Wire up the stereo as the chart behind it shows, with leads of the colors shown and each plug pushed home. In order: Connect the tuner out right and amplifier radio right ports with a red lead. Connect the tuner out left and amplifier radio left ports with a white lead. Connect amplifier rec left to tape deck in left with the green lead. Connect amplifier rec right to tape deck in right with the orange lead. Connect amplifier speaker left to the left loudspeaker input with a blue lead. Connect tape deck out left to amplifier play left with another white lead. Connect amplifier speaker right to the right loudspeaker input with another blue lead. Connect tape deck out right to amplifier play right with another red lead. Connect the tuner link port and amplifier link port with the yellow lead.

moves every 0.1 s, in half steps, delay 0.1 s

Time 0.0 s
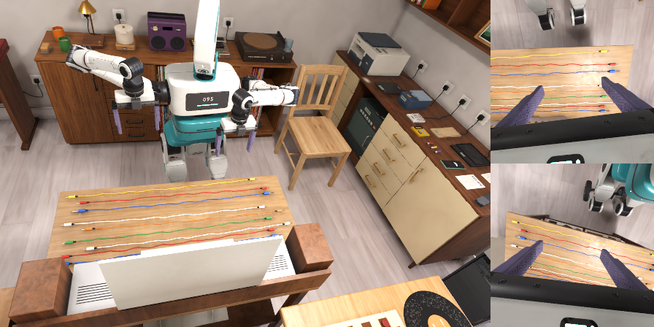C545 R426702482500600500594500534128e366657523 L521717480500600500594500533128e574670529

hold
B500500498
B500500491
B500500483
B500500474
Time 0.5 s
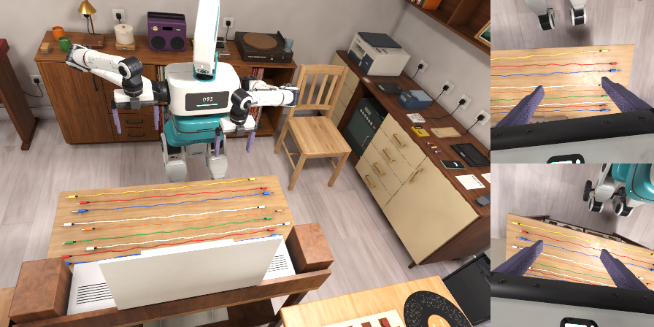C545 R424702483500600500595500532128e365657524 L519717479500600500595500532128e573670528

R498500501 B500500466
L497500499 B500500458
B500500450
B500500444
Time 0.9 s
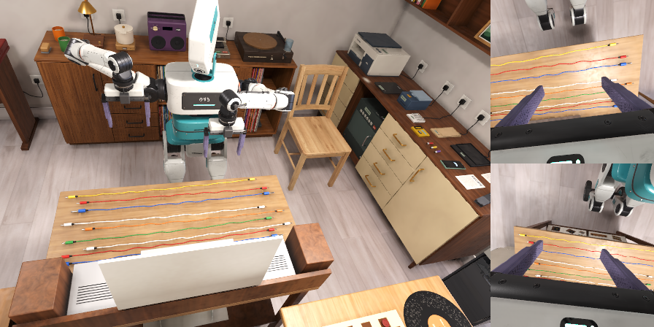C545 R414702489500600500598500521128e360657535 L507717475500600500598500521128e567670518

R498500501 B500500438
B500500432
B500500428
B500500424
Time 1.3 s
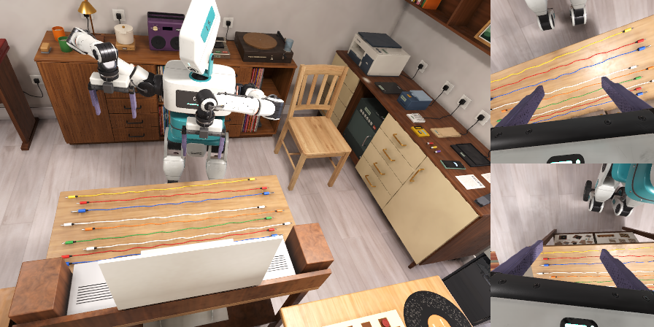C545 R397702503500600500600500502128e354657557 L486717470500600500600500501128e554670502

B500500421
B500500419
L498500501 B500500419
B500500418
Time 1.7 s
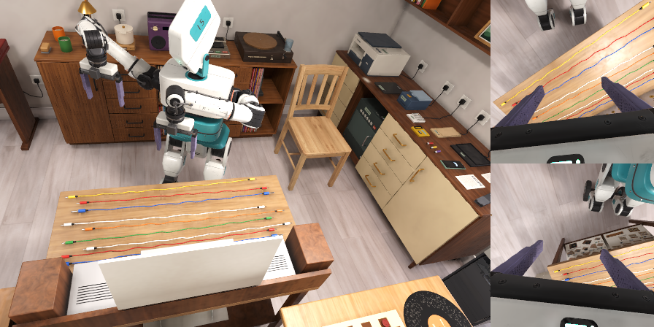C545 R381702524500600500598500478128e352657587 L459717471500600500597500477128e533670486

B500500419
B500500421
B500500424
B500500427
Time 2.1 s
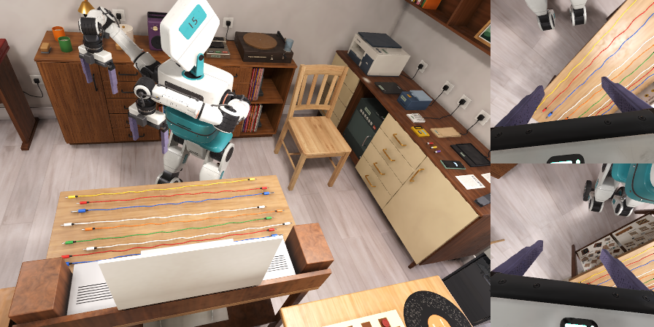C545 R370702549500600500589500455128e357657617 L433717478500600500589500454128e508670475

B500500431
B500500436
L502500499 B500500443
B500500450
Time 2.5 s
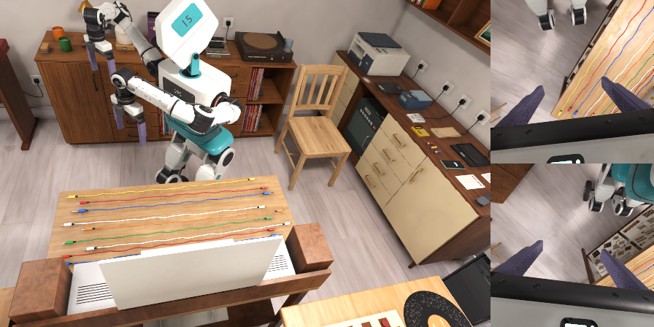C545 R366702571500600500578500438128e368657641 L414717489500600500578500437128e485670470

B500500457
B500500464
R499500498 B500500472
B500500481
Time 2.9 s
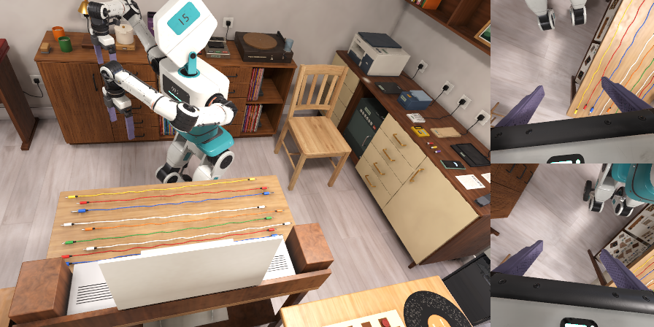C545 R366702585500600500570500428128e377657655 L403717497500600500570500428128e471670470

L501500497 B500500489
R501500497 B503500496
B514500500
B529500501
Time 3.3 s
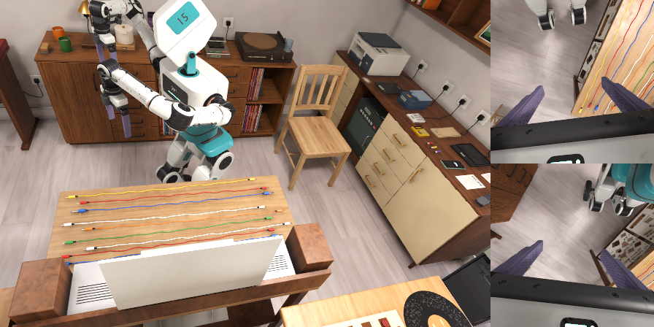C545 R365702587500600500568500426128e380657658 L400717499500600500567500426128e466670470

B543500500
B552500500
B555500500
B552500500
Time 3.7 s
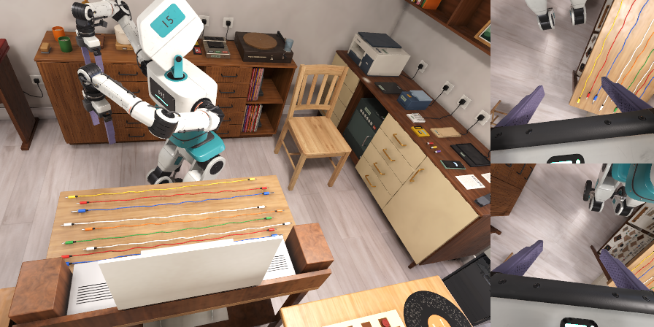C545 R351702573500600500568500427128e367657647 L386717485500600500568500426128e454670458

B543500500
B529500500
B513500500
B502500503
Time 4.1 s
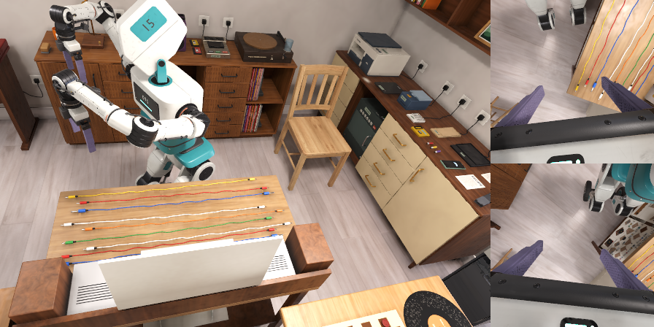C545 R338703562500600501568500427128e353657634 L373717474500600500568500426128e440670445

B498500511
B499500521
L501500497 B500500530
L501500497 B501500539
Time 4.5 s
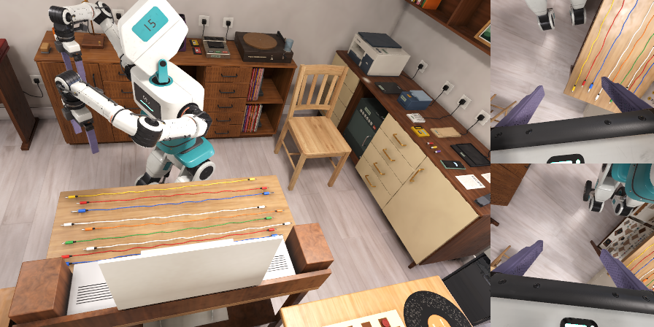C545 R339702558500600500571500430128e350657630 L378717471500600500571500429128e443670445

L502500499 B501500547
B500500554
R501500497 B500500561
B500500567
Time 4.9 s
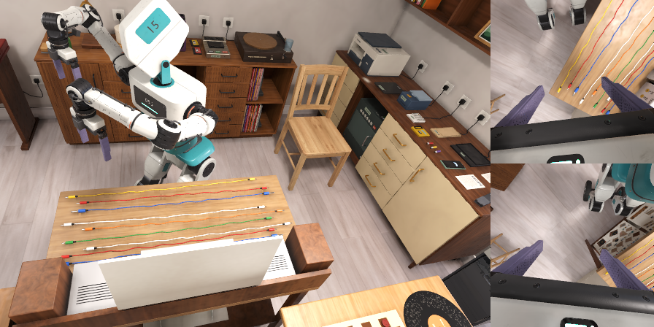C545 R339703541500600500581500441128e341657616 L391717461500600500580500441128e459670445

L502500499 B500500571
B500500575
B500500578
B500500581
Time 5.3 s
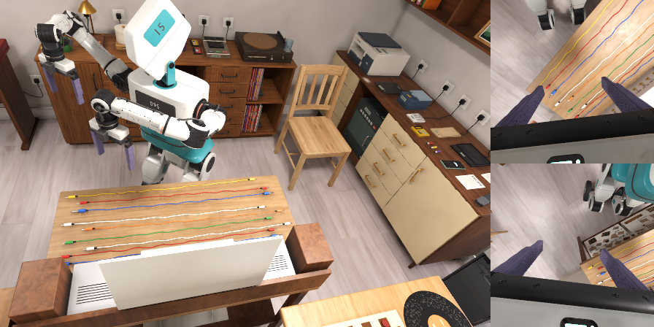C545 R345702517500600500592500460128e331656591 L413717451500600500592500460128e482670449

B500500581
B500500580
R500500500 B500500579
B500500577
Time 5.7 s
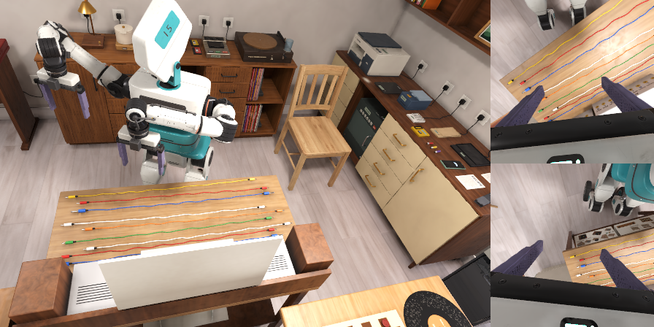C545 R358702493500600501599500484128e325656562 L440717445500600500599500483128e507670461

B500500572
B500500567
B500500562
B500500556
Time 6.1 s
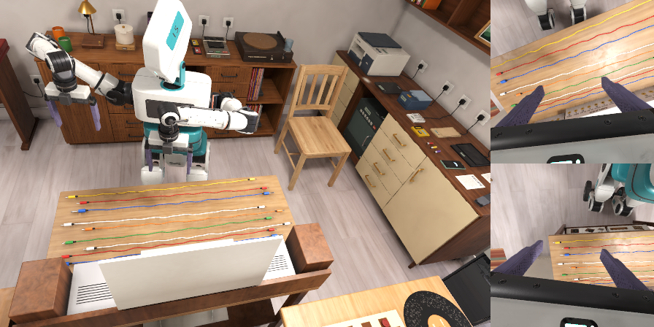C545 R373702475500600500600500505128e327656534 L464717446500600500600500505128e527670476

B500500548
B500500540
R498500501 B500500532
L497500499 B500500523
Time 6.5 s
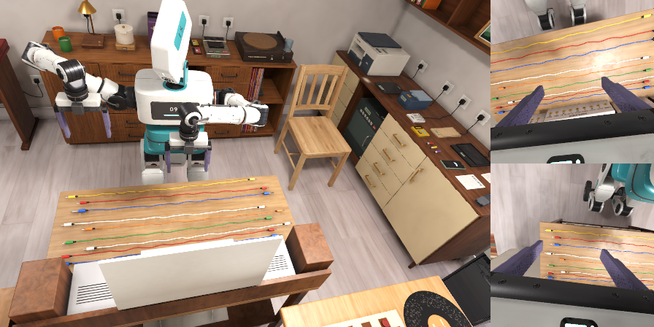C545 R385702465500600500598500519128e332656516 L479717449500600500598500519128e538670489

B500500513
R498500501
hold
hold
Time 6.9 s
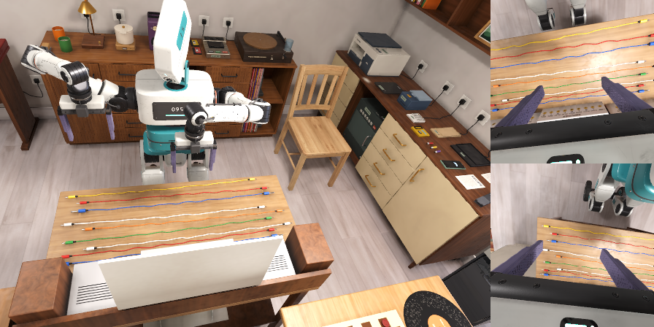C545 R388702463500600500597500522128e333657511 L482717450500600500598500522128e540670493

hold
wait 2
R497500499500502500500
R491502496499506498500
R485504494498510497500
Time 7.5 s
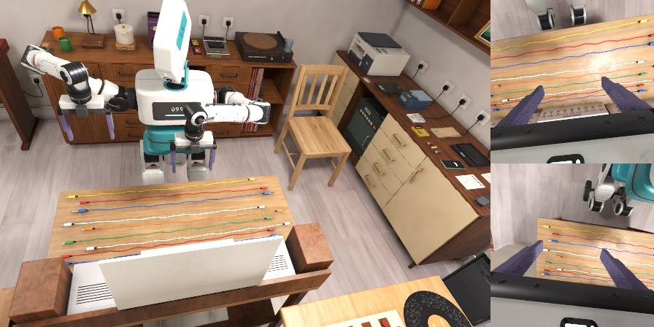C545 R388702464500600500598500522128e333657511 L482717450500600500598500522128e540670493

R481506495498514497500e487512514
R476508493499518494500e485514518
R472510491498520492500e481520520
R469514490498522492500e479526516
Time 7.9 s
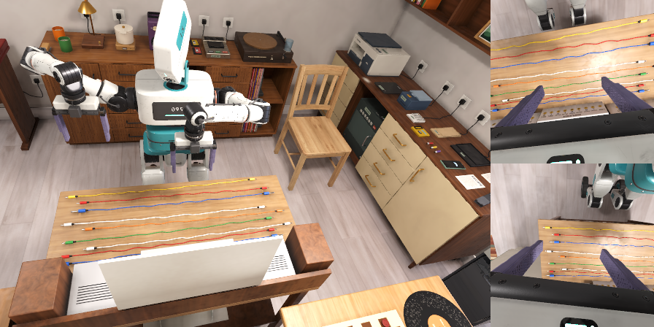C545 R384704462503600499599497512128e330660513 L482717450500600500598500522128e540670493

R466516489500526491500e478532514
R466520489501528490500e477536515
R467526486500528488500e477540515
R470532487500528488500e476546514
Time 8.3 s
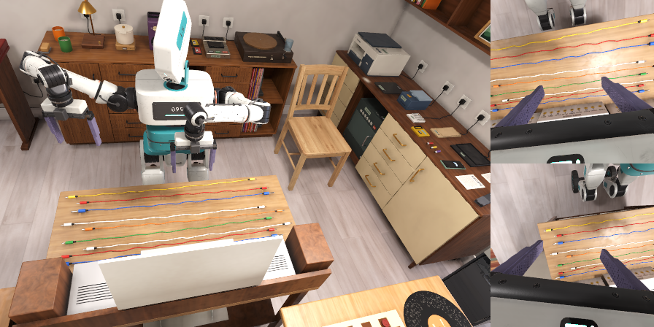C545 R376707460510599497599489493128e325667517 L482717450500600500598500522128e540670493

R472536486502528487500e477550508
R476542486504528486500e480552504
R484546484506528485500
R492550482507526487500
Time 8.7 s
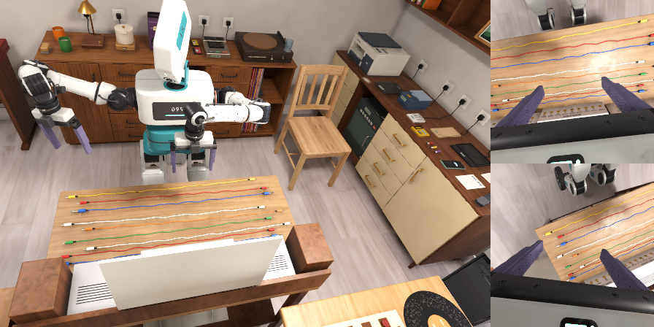C545 R370715456520598495594479471128e320678519 L482717450500600500598500522128e540670493

R500552479509524488500e489558484
R511554478509522488500e493562474
R521556477510518490500e496562468
R530556476510516492500e501554461
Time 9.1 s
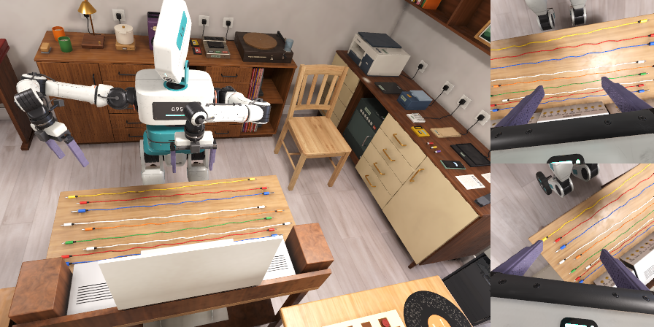C545 R370726452530595497584472453128e317691516 L482717450500600500598500522128e540670493

R541552475510514494500e507548455
R548548475510510497500e513544449
R552546474509508500500e517532445 Le500498500
R556542473507506505500e520520441
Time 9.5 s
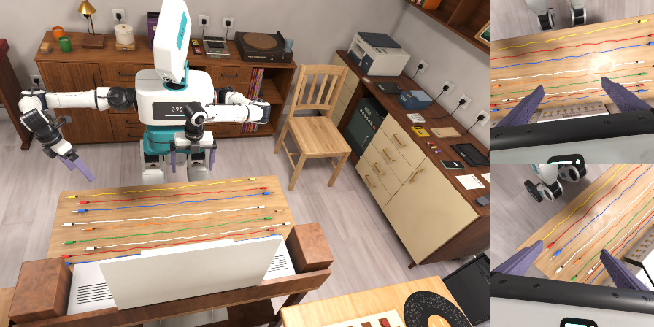C545 R379738447534594501577472443128e319703506 L482717450500600500598500522128e540670493

R562536472505506509500e526514435
R560532476504504511500e529506438
R554526477501504513500e530496442
R549520477497502515500e532484446
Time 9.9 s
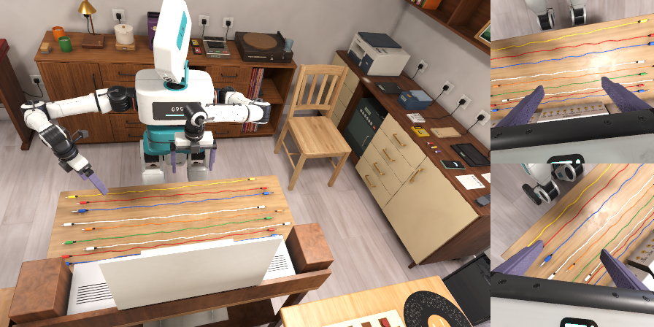C545 R391746441529596505576480438128e325706492 L482717450500600500598500522128e540670493

R545516477495502519500e535476448 Le501500502
R536512478493504520500e536470455
R529508477491504521500e535462460
R520504475489504522500e533456465
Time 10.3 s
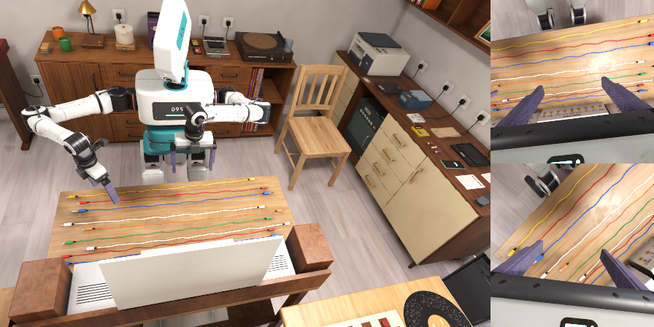C545 R401750436515599501577489437128e332701481 L482717450500600500598500522128e540670493

R512500473486506524500e534456470
R506498474486506524500e534454474
R500494475485506522500e530456481
R494490473484506520500e527456487
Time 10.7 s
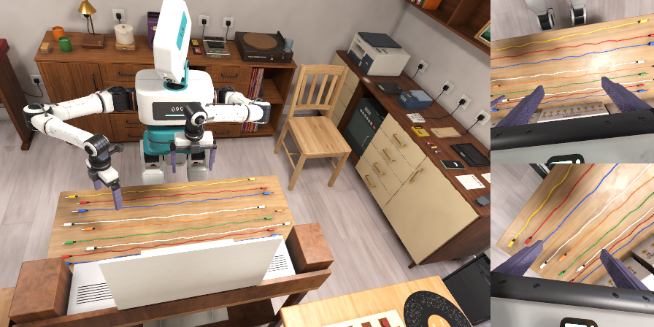C545 R404750430498600492576497435128e340691473 L482717450500600500598500522128e540670493

R490488474484506520500e526456490
R488484475485508518500e524458494
R486484476484508516500e521462497
R484484479487506514500e518468499
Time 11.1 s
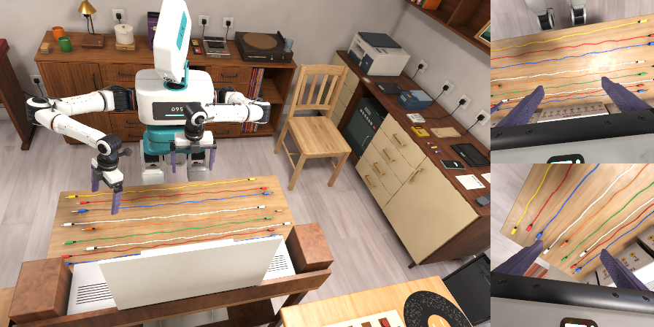C545 R402747425482596481572500431128e346682471 L482717450500600500598500522128e540670493

R486484483489504513500e516472500
R488486486490504510500e514476501
R490490490492504507500e510482501
R493492492494502506500e507488501
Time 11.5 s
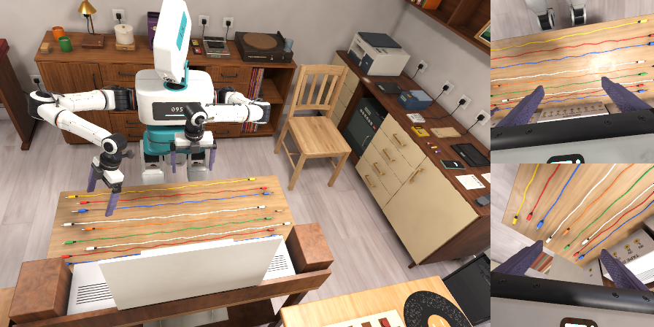C545 R399744421472592473569500428128e350675471 L482717450500600500598500522128e540670493

R495496496e504492500
hold
hold
hold
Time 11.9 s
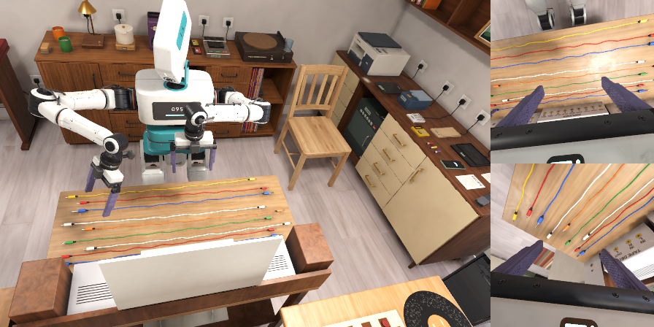C545 R398743420469591471569500427128e351673471 L482717450500600500598500522128e540670493

hold
R498504497500502500460 L511508496499494498460e507496508
R495508491500504500460 L526516493498488497460e515488515
R493510488500506500460 L540524489497480495460e525496516
